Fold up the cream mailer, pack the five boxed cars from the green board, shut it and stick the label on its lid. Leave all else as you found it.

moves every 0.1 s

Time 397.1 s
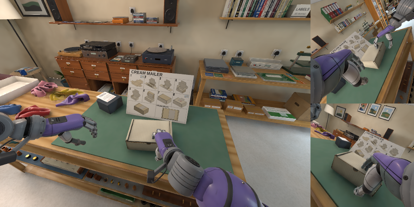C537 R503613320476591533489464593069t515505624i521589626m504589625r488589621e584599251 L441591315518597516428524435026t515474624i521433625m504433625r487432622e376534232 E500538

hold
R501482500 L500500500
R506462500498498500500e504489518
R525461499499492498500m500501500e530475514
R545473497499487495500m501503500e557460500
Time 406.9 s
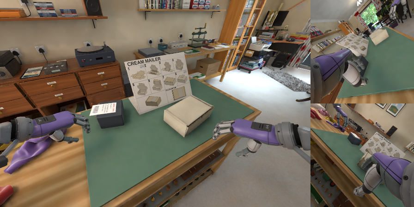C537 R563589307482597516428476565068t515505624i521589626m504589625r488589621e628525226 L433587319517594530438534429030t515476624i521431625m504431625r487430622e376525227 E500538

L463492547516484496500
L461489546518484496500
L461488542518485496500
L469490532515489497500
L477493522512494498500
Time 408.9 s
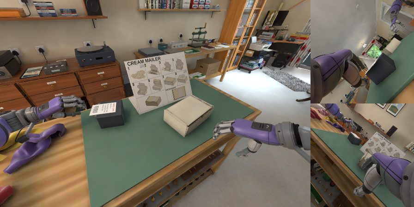C537 R564588307482597516428476565068t515505624i521589626m504589625r488589621e628524226 L415589352558559556436576486031t515477624i521430625m504430625r487430622e389556259 E500538

hold
hold
L506504502
L513507504
L517506504
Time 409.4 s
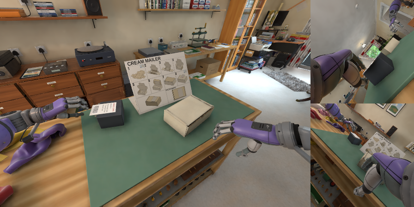C537 R563588307482597516428476565068t515505624i521589626m504589625r488589621e628524226 L419591353558560555436575486031t515477624i521430625m504430625r487430622e390557259 E500538

L518503504
L518501504
L517500503
L514500503
L511500502
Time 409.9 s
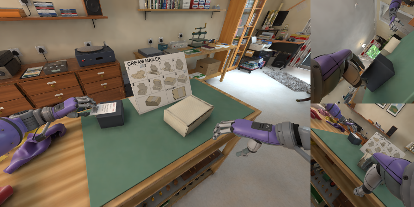C537 R563588307482597516428476565068t515505624i521589626m504589625r488589621e628524226 L428591355558560555436575486031t515477624i521430625m504430625r487430622e390558259 E500538

L506500501
hold
hold
L500499500t500497500i500503500m500503500r500503500
L500498500t500495500i500505500m500505500r500505500
L500497500i500505500m500505500r500505500
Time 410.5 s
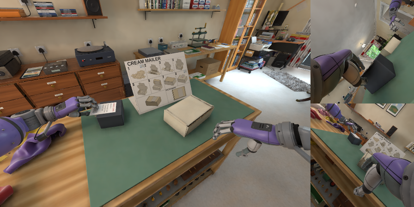C537 R563588307482597516428476565068t515505624i521589626m504589625r488589621e628524226 L429591355558560555436575486024t515473624i521434626m504434625r487434622e390558259 E500538

L500497500t500496500i500506500m500505500r500505500
L500497500t500497500i500506500m500505500r500505500
L500498500t500497500i500506500m500505500r500505500
L500496500t500497500i500506500m500505500r500505500
L500492500t500497500i500506500m500505500r500505500
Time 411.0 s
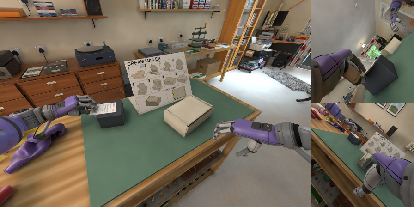C537 R563588307482597516428476565068t515505624i521589626m504589625r488589621e628524226 L429589355558560555436575486012t515469624i521443626m504441625r487441622e390557259 E500538

L501487500t500496500i500506500m500505500r500505500
L503483501t499496500i500506499m500505500r500505500
L505481501t499496500m500505500r500506500
L504480501t500496500i500502500m500505500r500504500
L503475501t500496500m500503500
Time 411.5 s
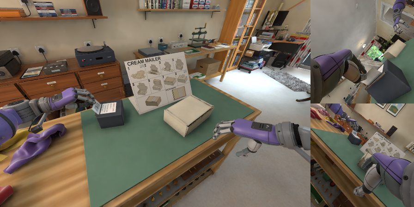C537 R563588307482597516428476565068t515505624i521589626m504589625r488589621e628524226 L431579355558560555436575486000t515463624i521449626m504449626r487449622e388553257 E500538

L503471500t500495500e495486497
L505469499501499500500t500495500e493483493
L509470497501496499500t500499499i500502499
L521474491501490498500t501489496i499507497m500503498
L532480486502485497500t503479491i499513494m501506497
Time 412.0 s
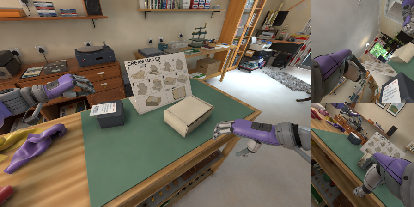C537 R564589307482597516428476565068t515505624i521589626m504589625r488589621e628525226 L438563353553558562439577481000t514458624i521450625m504451625r487449622e383546251 E500538

L534488484502484496500t504473487i498516492m501508495
L531493486502486496500t504475488m501507497
L531496487501487497500i497515493m500506497
L529498487501487498500
L527498487501488498500
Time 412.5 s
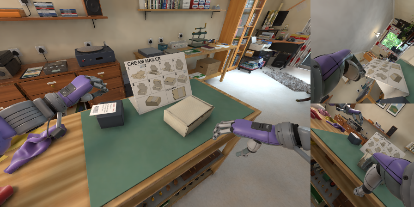C537 R563589307482597516428476565068t515505624i521589626m504589625r488589621e628525226 L454560346537554576450580467000t512455622i517448626m503451625r487449622e381553242 E500538

L524497488501488498500i501518492
L517496492501490498500
L506498498501495499500i501518492
hold
hold
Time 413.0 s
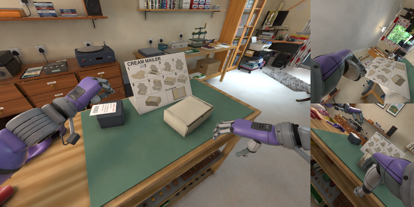C537 R563589307482597516428476565068t515505624i521589626m504589625r488589621e628525226 L460559344530552580456582463000t513454622i521450625m503451625r487449622e388569241 E500538

L497502501500501500500
L479509505499507501500t504484492i498512494m501503497r500498500
L459517510499514502500t503500498i500497499m500493500r500490500
L446518512499516503500t502517502i501486501m499484502r500483500e481443502
L442519512499516503500t502522502i501483500m499482501r501487500
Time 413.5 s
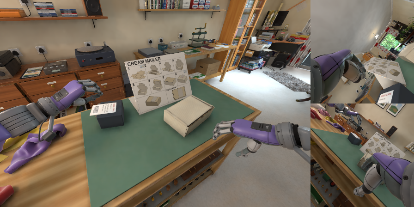C537 R564589307482597516428476565068t515505624i521589626m504589625r488589621e628525226 L442566348543554572446580472007t515462623i521441626m503440626r487436622e380552240 E500538

L444521511498517503500t501519503m501486500r500490500
L447522511498517504500
L453526511497515504500
L463530510497512503500
L481535507499508502500
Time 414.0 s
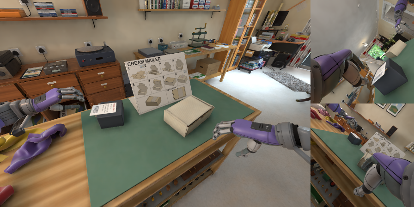C537 R564589307482597516428476565068t515505624i521589626m504589625r488589621e628525226 L417580352557559557436576485031t515476625i521430626m504430625r487430622e386553253 E500538

L498537504
L511530503
L517519504
L519509504
L520503504
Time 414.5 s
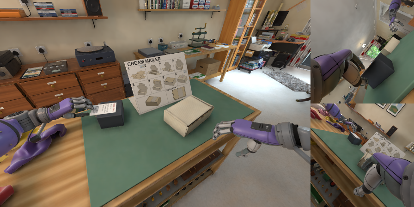C537 R564589307482597516428476565068t515505624i521589626m504589625r488589621e628525226 L424592354558559556436575487031t515476625i521430626m504430625r487430622e391560259 E500538

L516501504
L512501503
L507500501
hold
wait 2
L500499501t500493500i500506500m500504501r500506500
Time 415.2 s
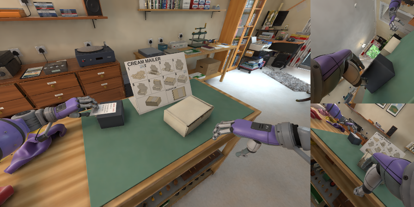C537 R563589307482597516428476565068t515505624i521589626m504589625r488589621e628525226 L429592355558559556436575487031t515476625i521430626m504430625r487430622e391561259 E500538

L500498501
L501498500t500494500i500506500m500505500r500506500
L501498500t500495500i500506500m500506500r500506500
Lt499495500i500506500m500506500r500506500
L500498500t499495500i500506500m500506500r500506500
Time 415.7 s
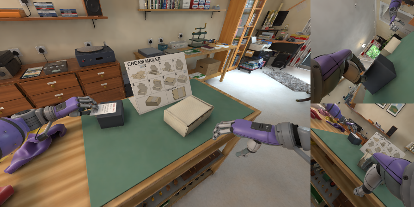C537 R563589307482597516428476565068t515505624i521589626m504589625r488589621e628525226 L429591355558559556436575487013t515467625i521440626m504438626r487440622e391560259 E500538

L500499500t500494500i500506500m500506500r500506500
Lt500494500i500507500m500506500r500506500
Lt500494499i500501499m500506499r500506500
R500500500 Lt500496499i500503498
Lt502488496i500512496m500503498r500505500
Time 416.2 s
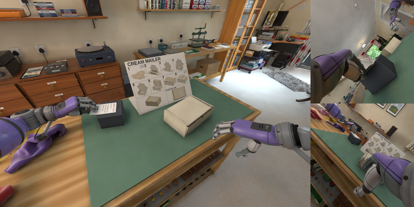C537 R563589307482597516428476565068t515505624i521589626m504589625r488589621e628525226 L429590355558559556436575487003t514462625i521442626m504446626r487448622e391560259 E500538

L502500500t503478491i499518494m500506497
L502499500t504472487i498522492m501508496
L502500500i498521491m501508496r501504498
L502501500
hold
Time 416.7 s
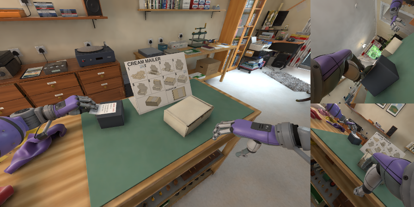C537 R563589307482597516428476565068t515505624i521589626m504589625r488589621e628525226 L429589355558559556436576487000t514458624i521446626m505448624r487452622e390560258 E500538

Lr501504498
hold
hold
L502498500
L504494501
L507490501
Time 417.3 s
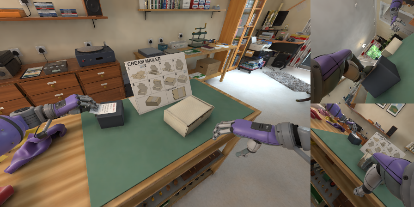C537 R563589307482597516428476565068t515505624i521589626m504589625r488589621e628525226 L430587356558559556436575487000t514458624i520448625m505448624r487451622e390559258 E500538

L509486502t505475488i499516493r501506497
L511484502
L510482503t505479491i501514494m500506497r500501499
L510481502t505484494i503512495m500504498r500498501
L510481502t504484494i503512495
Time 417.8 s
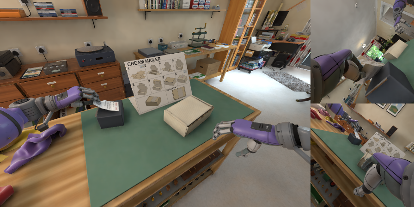C537 R563589307482597516428476565068t515505624i521589626m504589625r488589621e628525226 L436578357558560556436575487000t515457623i519447626m504448625r488455620e389556258 E500538

L510481502
L511480502
L509480502
L508480502
L507478500500499499500
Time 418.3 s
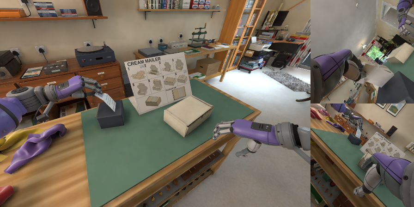C537 R563589307482597516428476565068t515505624i521589626m504589625r488589621e628525226 L441567358558559556436575486000t516458624i522448626m504447625r488454620e387552258 E500538

L508477498500497499500
L515484490501491498500
L523490482502484496500
L528494477502480495500t501483493m500507497
L529496477502480496500t502481491i498513494m500508496r500501500
